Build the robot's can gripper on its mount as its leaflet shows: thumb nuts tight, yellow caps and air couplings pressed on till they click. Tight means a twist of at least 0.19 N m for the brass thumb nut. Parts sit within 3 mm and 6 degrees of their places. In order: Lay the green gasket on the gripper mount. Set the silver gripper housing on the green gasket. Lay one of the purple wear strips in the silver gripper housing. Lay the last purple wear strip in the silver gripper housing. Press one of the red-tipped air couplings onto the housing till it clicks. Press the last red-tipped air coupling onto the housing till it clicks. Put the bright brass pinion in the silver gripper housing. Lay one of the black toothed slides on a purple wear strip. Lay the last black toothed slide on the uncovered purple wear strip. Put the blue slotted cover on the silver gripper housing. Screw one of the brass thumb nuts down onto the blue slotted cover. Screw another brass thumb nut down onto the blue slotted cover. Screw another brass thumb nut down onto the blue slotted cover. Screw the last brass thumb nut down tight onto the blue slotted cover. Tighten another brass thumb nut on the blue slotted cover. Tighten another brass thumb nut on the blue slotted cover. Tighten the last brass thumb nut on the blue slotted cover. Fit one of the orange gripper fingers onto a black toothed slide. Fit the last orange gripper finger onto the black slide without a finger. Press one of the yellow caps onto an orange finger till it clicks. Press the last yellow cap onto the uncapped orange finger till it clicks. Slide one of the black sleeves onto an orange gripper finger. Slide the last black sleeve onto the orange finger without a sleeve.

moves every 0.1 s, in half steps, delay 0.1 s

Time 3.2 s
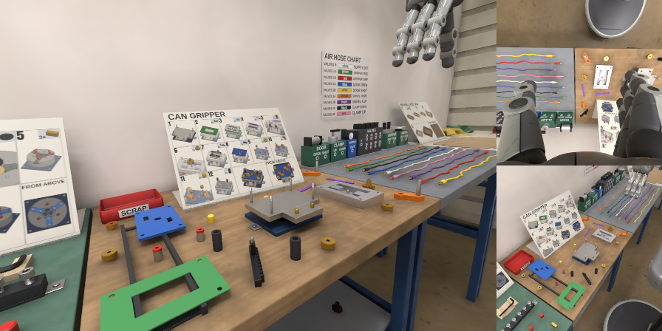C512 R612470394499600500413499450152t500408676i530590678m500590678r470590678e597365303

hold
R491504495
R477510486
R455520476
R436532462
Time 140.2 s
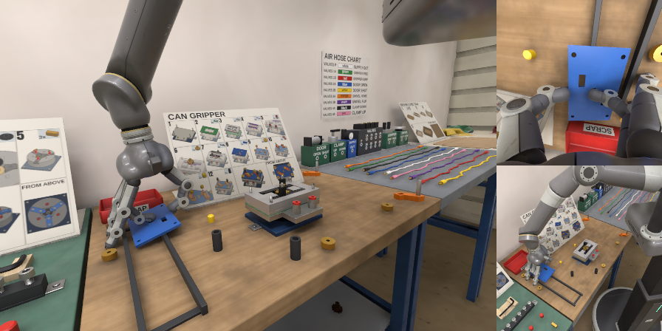C512 R447551371511599506417513446029t500472658i530610669m500525661r470607670e501409346

R502488499t500513494m500478488r500493504
R504478500i500500499m500477487r500492504
R506470499500496500500
R518462501496488500500t500514493i500504498r500495502
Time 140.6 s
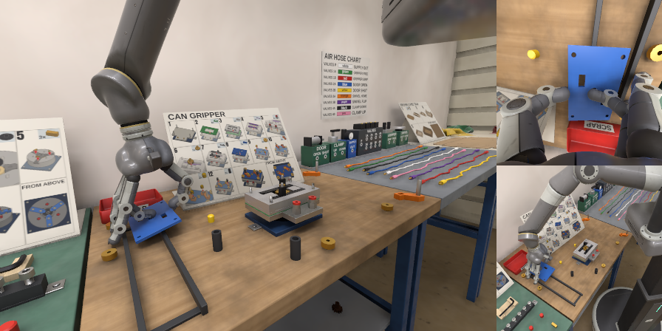C512 R448548371511599507417513445029t500472658i530604673m500525661r470600674e502407345

R537456504494476501500
R562452508492460501500
R590450511487442501500
R609450516487430499500i500499501r500498501
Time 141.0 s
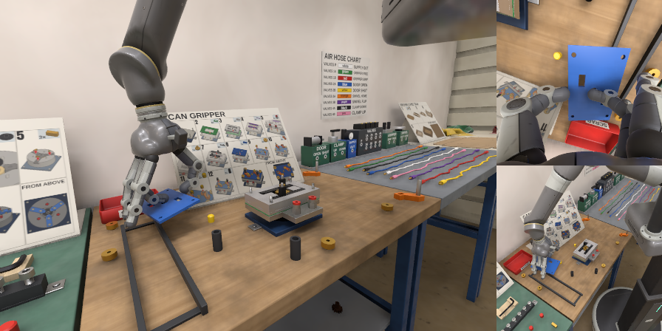C512 R458539372509599504433509426029t500472658i530608670m500525661r470596675e508395349

R619456518487424501500
R622466515486422502500
R623474512486420502500
R620482511488422503500i500501499
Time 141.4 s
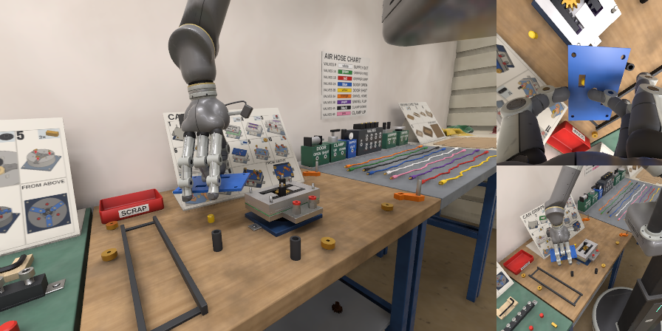C512 R483530375507600499486500401029t500472658i530607671m500525661r470595676e525378362

R613490510489426505500
R602496510489432505500i500500499m500477486
R586498513491444504500i500497502
R566504511494458502500i500494503
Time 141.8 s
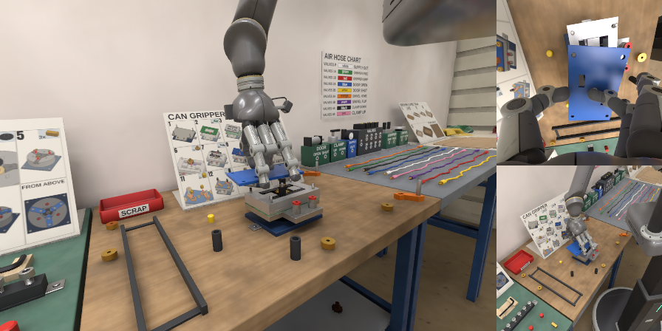C512 R507529378504600495540494409029t500472658i530607671m500525661r470594676e543370373

R535510505496478502500e515504515
R513512501497494499500e499508507
R502508499i500496502e494506502
Ri500495502e498502501
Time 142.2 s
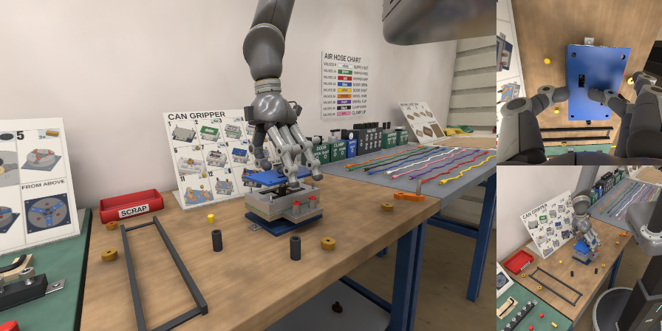C512 R513531379504600493554492416029t500472658i530601674m500525661r470594676e549370377

hold
R502498499500500500500
R500500500t500514494i500498501
R500504500502500499500
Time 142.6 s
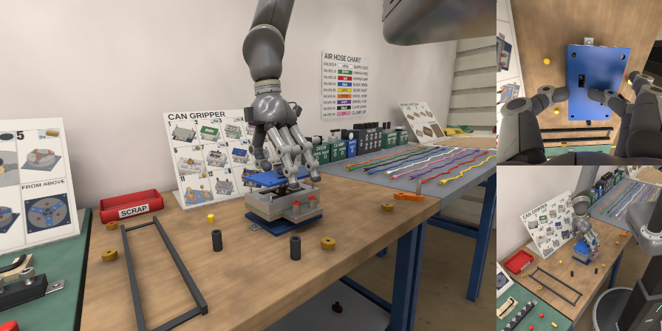C512 R513531379504600494553492416029t500472658i530596676m500525661r470594676e549371377

R501508497503500501500
R501510497
R502508499
R500508500
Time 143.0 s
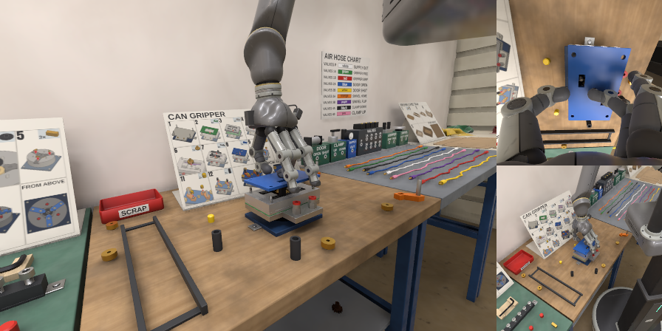C512 R513533378504600495553494416029t500472659i530595676m500525661r470594676e547371376

R498508501
R498508501
R500508500
R502510499
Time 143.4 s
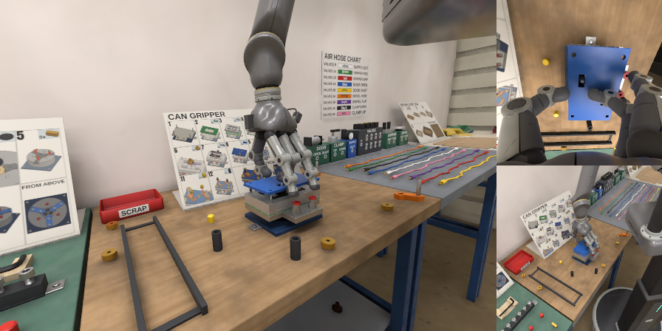C512 R513535379504600495554494416029t500472659i530595676m500525661r470594676e545373377

R502508499
hold
hold
R502496499t500512494m500480489
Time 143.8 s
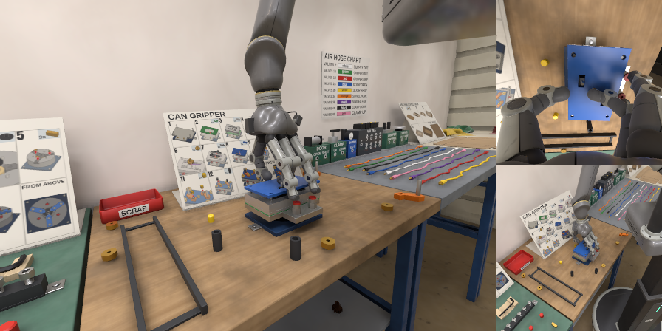C512 R513537378504600495553493416029t500472659i530595676m500524661r470594676e544374377

R502494499t500505498m500491496
R500492500t500499500m500501500
R500492500t500498500m500502500
R500494500t500496500m500504500
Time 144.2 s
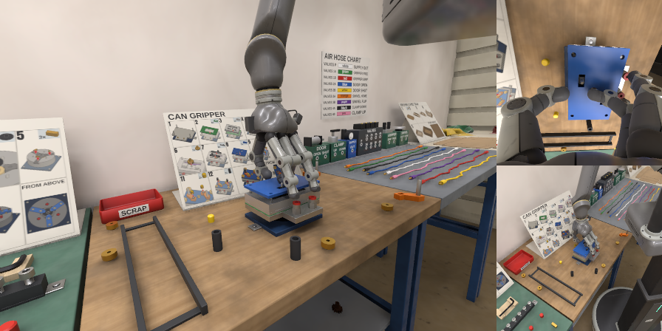C512 R513535379504600495554494416029t500472659i530595676m500524661r470594676e545374377

R502496499t500493500i500514493m500509500r500514493
R501496502t500494499i500519489m500507499r500520489
Ri500519489r500520488
Rt500499499i500515489r500516489
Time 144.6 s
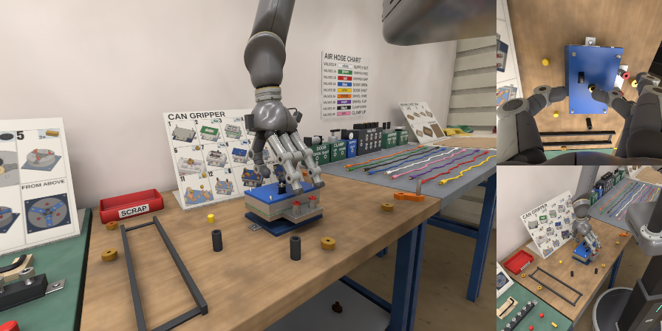C512 R513535379504600495554493416043t500466659i530609669m500532660r470609669e545373377

Ri500512491r500511491
R499498498i500505496r500507494
R499486498i500507494r500503497
R499472498r500503497
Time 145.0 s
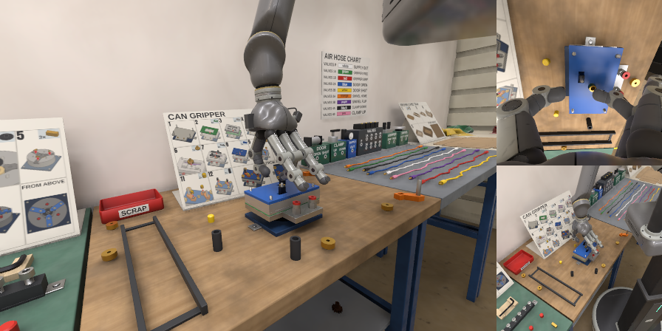C512 R513534378504600495554493416044t500465658i530621660m500533660r470620661e546373377

R500464500
R502464499
R500478500r500503497
Rr500503497
